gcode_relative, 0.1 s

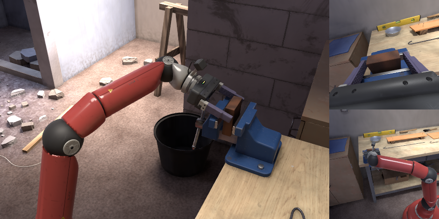R 467 -362 1015, 0 -95 -31, -100 0 0, 93. Camera -283 -543 1518, 73 39 -56, 47 -88 1

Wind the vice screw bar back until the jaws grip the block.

G91 G1 X0.4 Y6.5 Z2.1
